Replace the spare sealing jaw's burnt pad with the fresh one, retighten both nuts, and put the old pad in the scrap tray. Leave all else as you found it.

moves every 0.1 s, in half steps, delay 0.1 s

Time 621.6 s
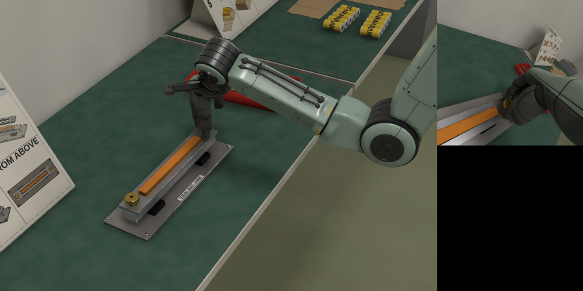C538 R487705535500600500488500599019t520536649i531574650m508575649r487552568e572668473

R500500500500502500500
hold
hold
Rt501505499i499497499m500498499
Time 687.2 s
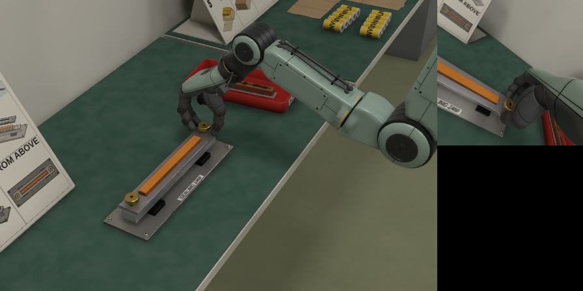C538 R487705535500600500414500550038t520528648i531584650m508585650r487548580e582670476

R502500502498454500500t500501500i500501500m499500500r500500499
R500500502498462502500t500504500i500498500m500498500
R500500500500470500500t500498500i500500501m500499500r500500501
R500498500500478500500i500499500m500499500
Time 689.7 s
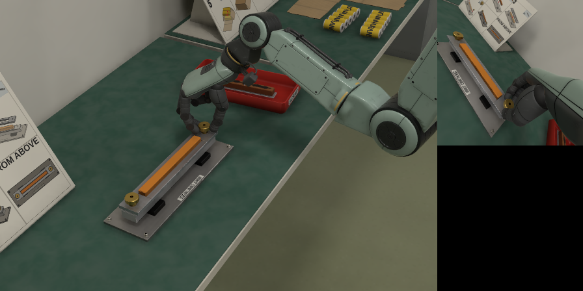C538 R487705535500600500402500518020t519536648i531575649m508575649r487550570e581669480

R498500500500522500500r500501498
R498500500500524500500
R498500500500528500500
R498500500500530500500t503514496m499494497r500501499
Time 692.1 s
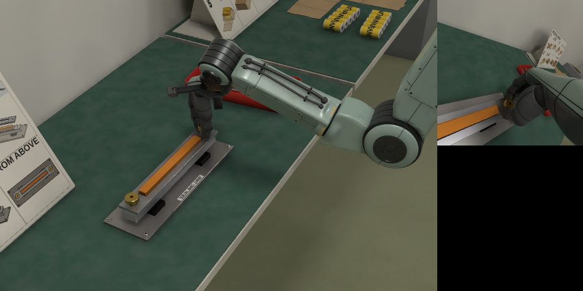C538 R487705535500600500482500598019t519537648i531575650m507575649r487551568e574668472

hold
R498502502
Rt503513497i498494498
hold
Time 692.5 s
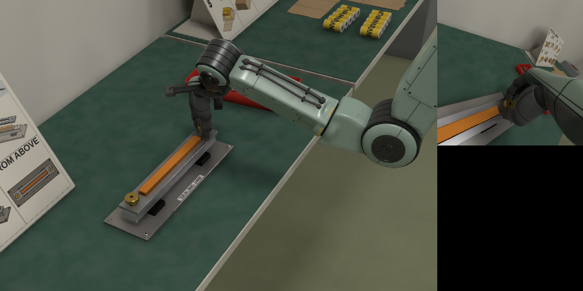C538 R487705535500600500483500599019t520537648i531575649m507575649r487551568e573668473

R500500500
hold
hold
hold
Rt502508498i500496499m500497499
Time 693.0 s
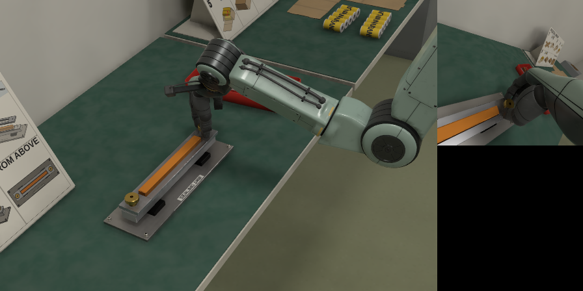C538 R487705535500600500483500599019t520537648i530576649m507575649r487551568e574668473

Rt500501500i500499500m500499500
Rt500499500i500501500m500501500
hold
Rt500499500i500501500m500501500
Ri500501500m500501500
Rt500496500i500504500m500505500
Rt500494500i500506500m500507500r500498505
Rt500495500r500499506
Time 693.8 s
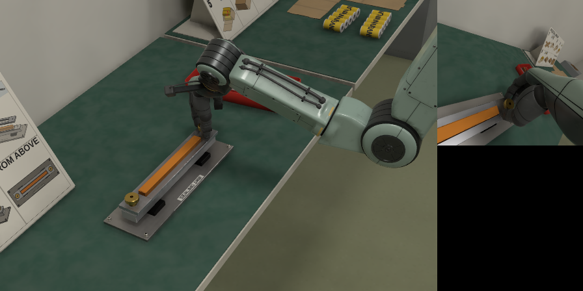C538 R487705535500600500483500599027t519533649i530580650m507579649r487551568e573668473

Rt500496500i500502500m501502501r500499507
R500500500500498500500r500499507
R500500500500490500500t500498500
R500500500500482500500i500501500m500501500r500499504
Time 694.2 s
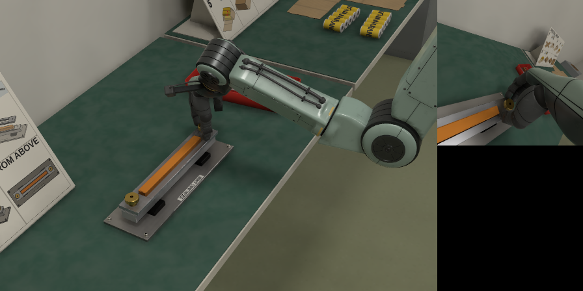C538 R487705535500600500482500598035t519529648i530583650m508583650r487549577e574668472

R500500500500476500500
R500500502500468500500
R502500500500460500500
R502498500500454500500i500501500m500501500
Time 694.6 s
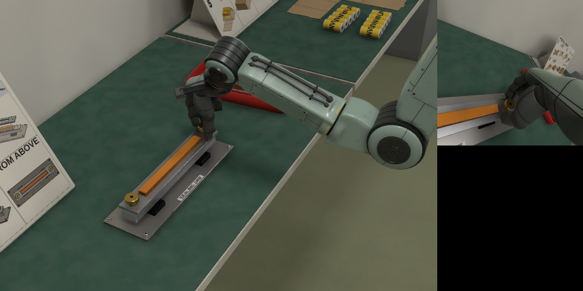C538 R487705535500600500461500592037t520528649i530584650m508584650r487549579e578670472

R500500500500452500500
R500500500500452502500
R500500500500454502500
R502498502500454500500
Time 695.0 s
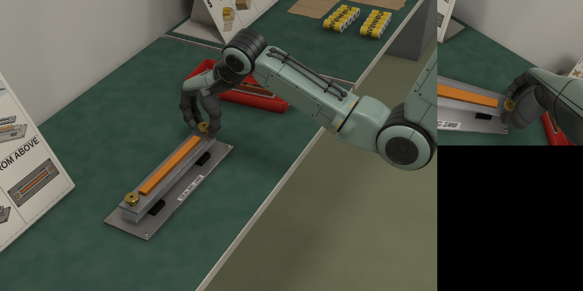C538 R487705534500600500430500572038t520528649i530585650m508585650r487549579e582670473

R502498502500452500500
R502500502498452502500t500501500
R500502502498454502500t500505500i500499500m500498500r500500499
R500502502500456500500t500501500r500500501
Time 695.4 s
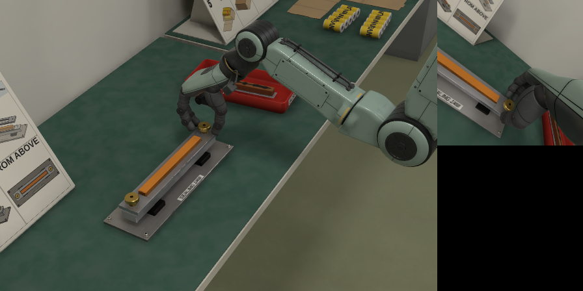C538 R487705535500600500409500542038t520528649i530585650m508585650r487549579e582670477

R500500500500462500500t500503500r500499500
R502500500498470500500t500498500r500500501
R502500502498476500500
R500500500500484500500
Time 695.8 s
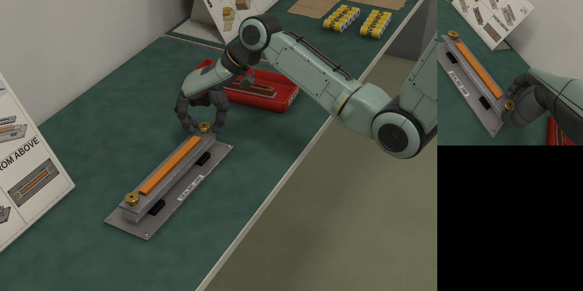C538 R487705535500600500401500516034t520530649i530584650m508583650r487548580e580669481

hold
hold
Rt500501500m500499500
hold
R500500500t500505499i500498500m500497499r500500498
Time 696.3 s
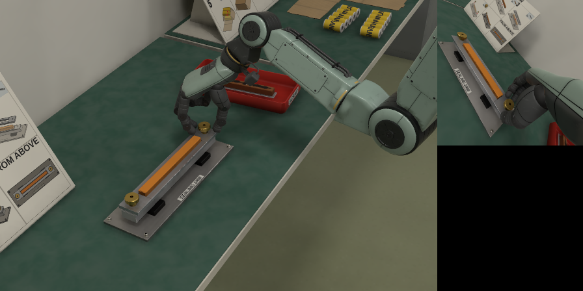C538 R487705535500600500401500511035t520529649i530584650m508582650r487548580e580668481

Rt500502500i500499500m500498500r500500499
Rt500504500i500496500m500495500
Rt500506501i500493501r500500501
Rt500508500i500490500m500495500
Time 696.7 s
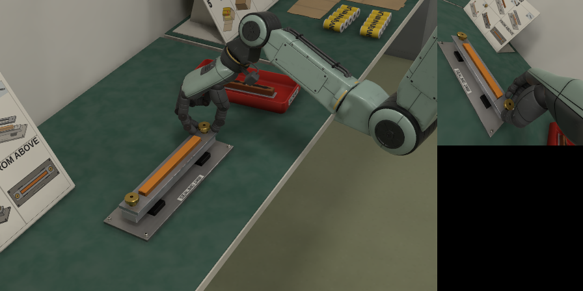C538 R487705535500600500401500511026t520534649i530580650m508578650r487548579e580668481

Rt500504500i500495500m500495500
Rt500498499i500495499m500495500
R500502500500502500500t500506498i500497499m500498499r500500499
R500502500500506500500t501512497i499494498m500497498r500500497
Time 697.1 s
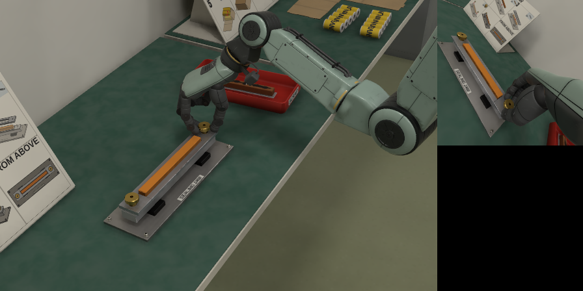C538 R487705535500600500401500512021t519534649i531574650m508575650r487548580e580668481

R502500498500512500500t502519495i499493498m500495497r500500496
R502500500500516500500t502517496
R500500500500518500500r500500497
R498500500500522500500m499493497r500500497
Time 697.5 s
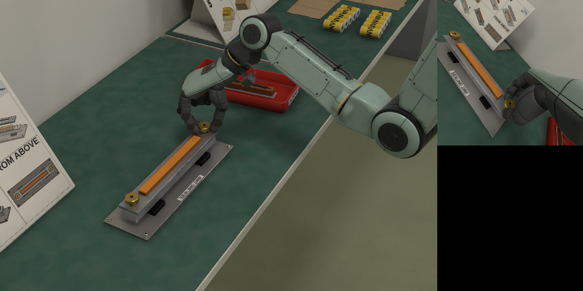C538 R487705535500600500403500523019t518537648i531574650m509576650r487549575e581669479

R498500500500526500500r500500497
R500500500500530500500t504515496r500501497
R500500500500530500500r500501497
R498500500500530500500
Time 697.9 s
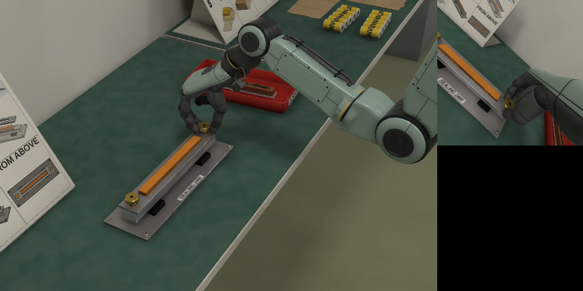C538 R487705535500600500410500543019t518537648i531574650m508576649r487549571e582670476

R498500500500530500500r500501497
R500500500502528500500
R500500500502528500500
R498500500500530500500t505515496r500501498
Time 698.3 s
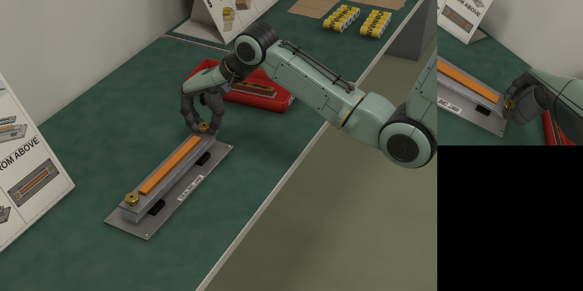C538 R487705535500600500421500562019t518537648i531574650m508576649r487550569e583670474

R498500500500530500500
R500500500500530498500
R500500500500530498500
R500500500500530500500
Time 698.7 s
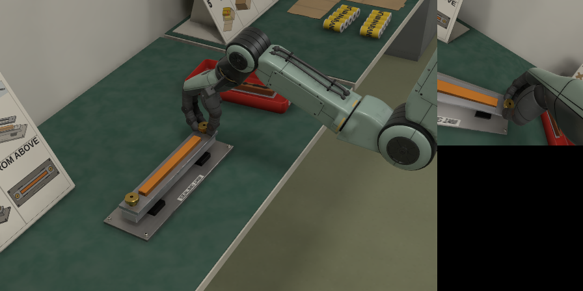C538 R487705535500600500438500578019t519537649i531574650m508576649r487551567e581670473

R500500498500528500500
R498500498500528500500
R498500500500530500500
R498500500500530498500
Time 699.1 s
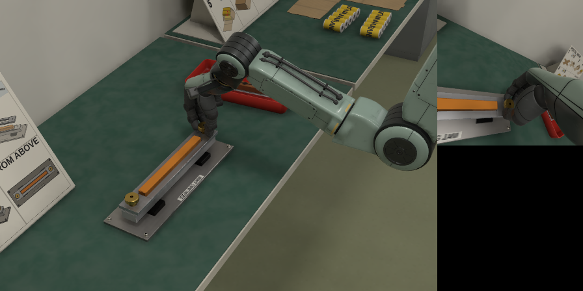C538 R487705535499600500457500590019t519537649i531574650m508576649r487551567e579670472

R498500500500528498500
R500500500500526500500
R500500500500522500500
R498500500500518498500
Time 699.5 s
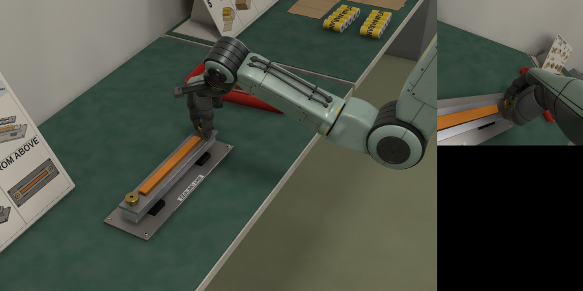C538 R487705535500600500475500597019t519537649i531574650m508576649r487551567e575669472

R500500500500514498500
R500500500500510500500t506515496i498492498
R500500500500506500500
hold
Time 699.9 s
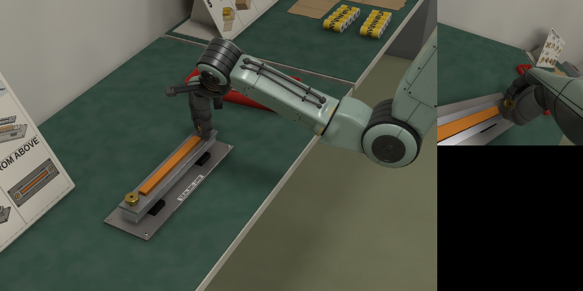C538 R487705535500600500483500598019t519537649i531574650m508576649r487551567e574668473

hold
Rt503509498i499495499m500496499
Rt500502500i500499500m500499500
Rt500499500i500501500m500501500
hold
Rt501499500i500501500m500501500
Ri500501500m500501500
Rt501496500i500505500m500504500
Rt500494500i499510500m500508500r500498505
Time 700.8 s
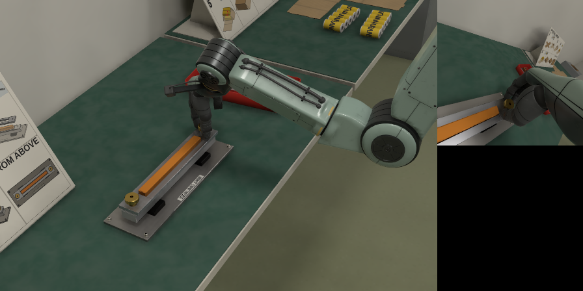C538 R487705535500600500483500598024t519534649i531576650m508578650r487551567e573668473

Ri499510499m500506500r500498506
Ri499508499m500503500r500500508
Ri500502499m500499500r500499507
Ri501498500r500499506
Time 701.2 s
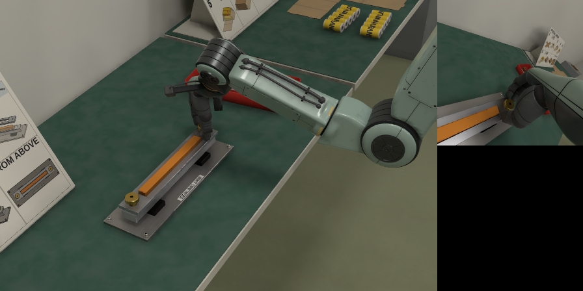C538 R487705535500600500483500599037t519529649i530587649m508584650r487550574e573668473

R500500500500498500500
R500500500500492500500i500497501r500500502
R500500500500484500500i500499500m500501500r500500501
R500500502500476500500t501499500
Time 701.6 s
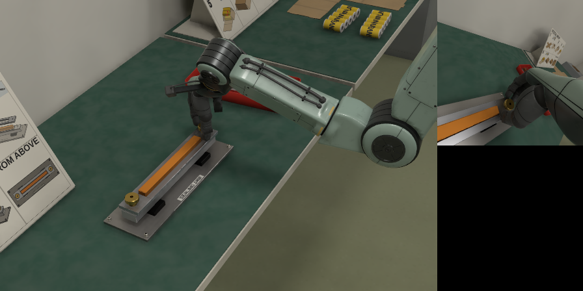C538 R487705534500600500478500598036t519529649i531584650m508583650r487549579e575668472

R502498502500468500500i500501500
R502498500500460500500t500499500
R500500500500454502500m500501500
R500500500500452502500
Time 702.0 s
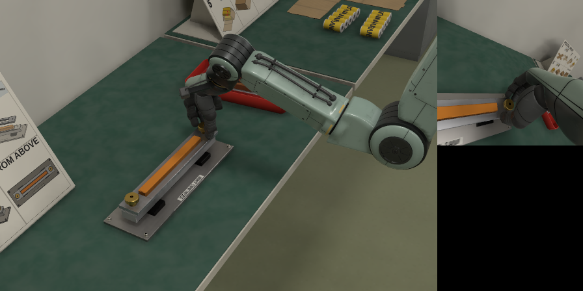C538 R487705535501600500453500588037t520528649i531584650m508584650r487548580e579670472

R502498500500452500500
R502498500500452500500
R502500500498454502500
R500500500498454502500
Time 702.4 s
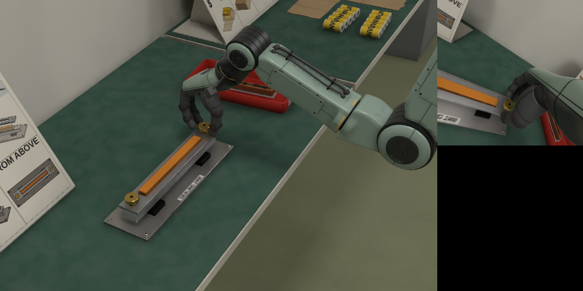C538 R487705534501600500424500565038t520528649i531584650m508585650r487548580e582670474

R500500500500452500500i500499500m500499500
R502500502500452500500
R500500502500456502500t500501500
R500502500498462502500m500499500
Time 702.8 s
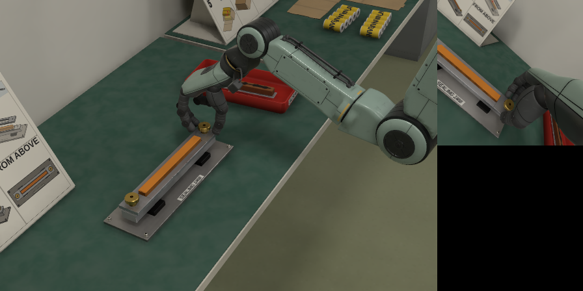C538 R487705535500600500406500534037t520528649i531584650m508584650r487548580e582669478

R502502500498468500500
R500500502500478500500
R500500500500486500500
hold
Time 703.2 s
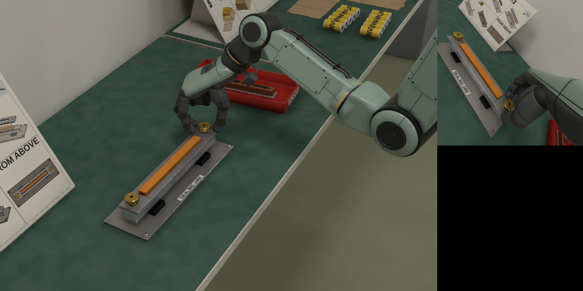C538 R487705535500600500401500512036t520529649i531584650m508583650r487548580e580668481

hold
Rt500501500i500499500m500499500
Rt500503500i500498500
R500500502t500501500i500499500
Rt500504500i500496500m500497500
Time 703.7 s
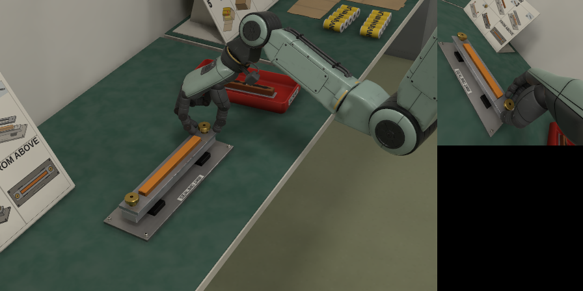C538 R487705535500600500401500511033t520530649i531582650m508583650r487548580e580668481

Rt500505500i500494500m500493500
Ri500495500m500490500
Rt500505500i500495500m500495500
Rt500504500i500495500m500496500
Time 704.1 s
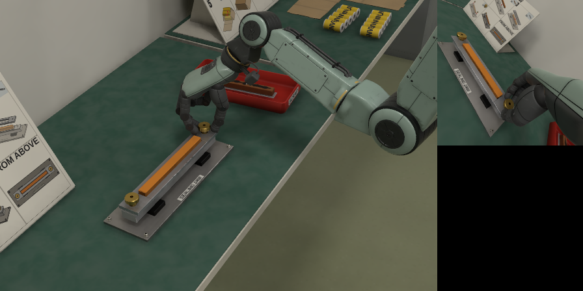C538 R487705535500600500401500511022t520535649i531577650m508575650r487548580e580668481

Rt500503499i500498499m500499499
Rt500507498i499497499m500496499r500500497
Rt500511496i499496498m500495497r500500496
R500500500500502500500m500495498
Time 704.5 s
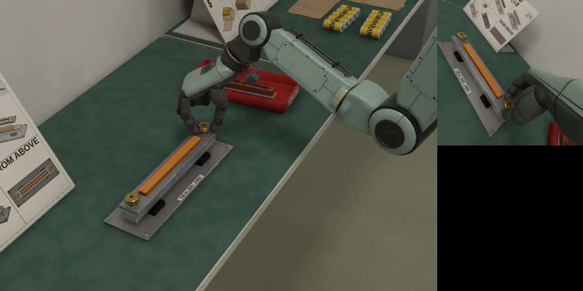C538 R487705535500600500401500511020t520536649i531576650m508575650r487549577e580668481

R500500498500506500500i499494499m500494498r500500497
R500498498500510500500t501510498r500500497
R500498500500514500500r500500497
R500500500500520500500r500501497
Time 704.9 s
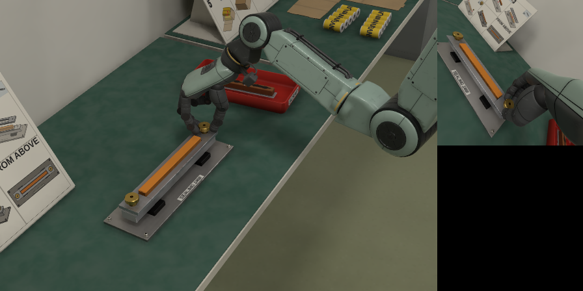C538 R487705535500600500402500518019t519536648i530574650m508574650r487549573e581669480

R500500500500524500500i500496499r500501497
R500500500500526500500
R500500500500528500500t504512497i499496498m500493497r500501497
R500500498500530498500t504514496i499495498
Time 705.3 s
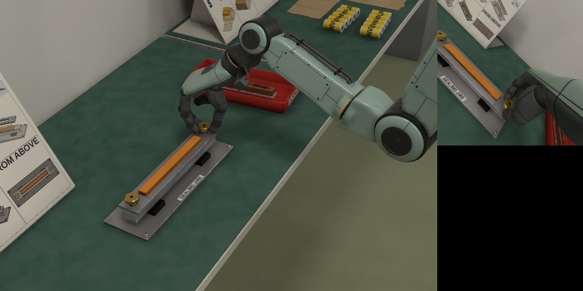C538 R487705535500600500407500537019t518536649i531574650m508575650r487550570e582670477

R500500498500530498500t505515496m499492497r500501498
R500500500502530500500t505515496m499491497r500502498
R500500500502530500500i499494498
R500500500500530500500t504514497i499495499m500492497
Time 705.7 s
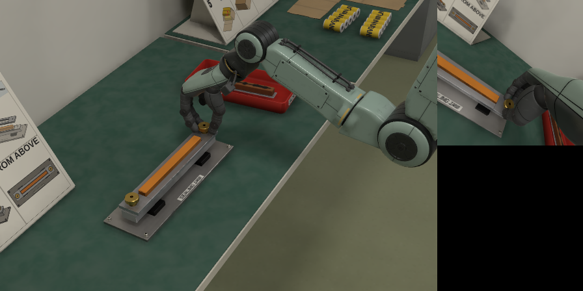C538 R487705535500600500418500558019t519536648i531574650m508574650r487552567e583670474

R500500500500528500500t504511497i499496499m500494497
R500500500500528500500t504512497m500493497
R500502500500530500500t505514496i498495498m499492497
R500502500500530498500t505516496i498494498
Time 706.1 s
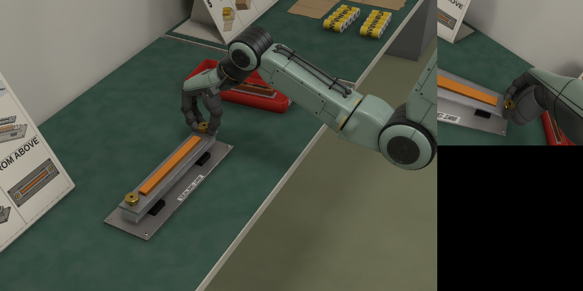C538 R487705535500600500433500574019t519536649i531574650m508574650r487552567e582670473

R500502498500530498500
R500500500500530500500t504514496
R500500500500528500500
R500500500500528498500t504515496
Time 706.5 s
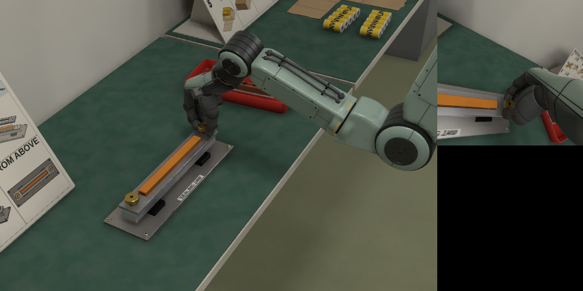C538 R487705535500600500451500587019t519537648i530575650m508574650r487552567e580670472

R498500500500530498500
R498500500500528500500t504513497
R500500498500526500500t504514496
R500500500500522500500t505515496
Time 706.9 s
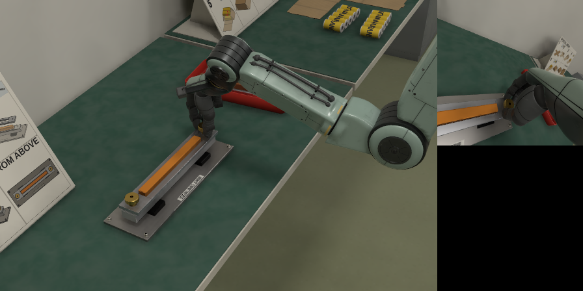C538 R487705535500600500471500596019t519537649i530575650m508574650r487552567e576669472

R500500500500518500500m500491496
R500500500500514500500
R498500500500512498500
hold
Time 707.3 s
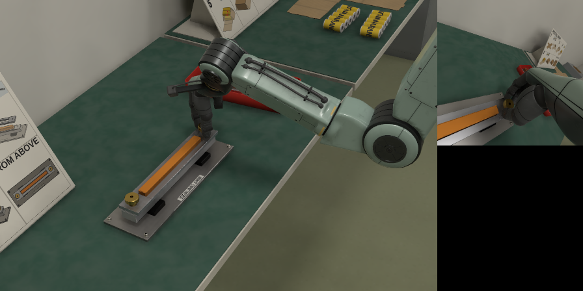C538 R487705535500600500482500598019t520537649i530575650m508574650r487552567e574668473

hold
Rt503513496i499494498m500493497
Rt501505499i500498500m500497499
Rt500499500i500501500m499500500
Rm500501500
Rt501499500i500501500
R500502500i500501500m500501500
Rt501498500i500503500m500502500
Rt500494500i500507500m500507500r500499502
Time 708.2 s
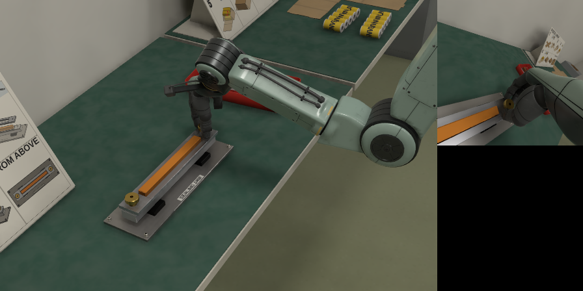C538 R487705535501600500483500599023t519534649i531577650m508577650r487552567e573668473

Rt500492500m500508500r500498506
Rm500505500r500499507
Rt500495500r500499506
Rr500499506
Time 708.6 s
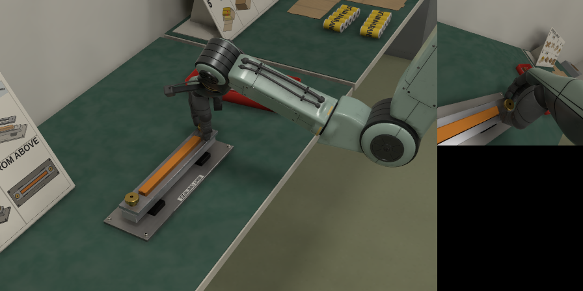C538 R487705535501600500483500599037t519527649i531583650m508583650r487551574e573668473

Rr500498505
R500500500500494500500
R500500498500488500500i500501500r500499502
R502500498500480500500t500501500
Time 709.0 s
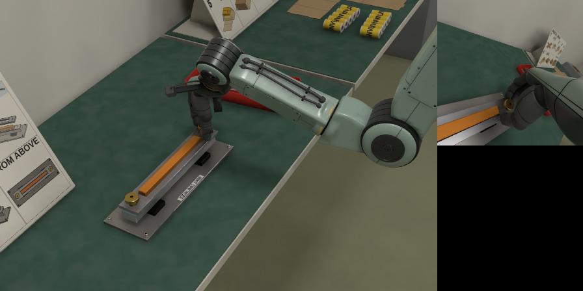C538 R487705535501600500478500598038t519526649i531583650m508583650r487548579e574668473

R502500500500472500500i500501500m500501500
R502498500500464502500
R500498500500456502500t500501500i500501500
R500498502500452500500
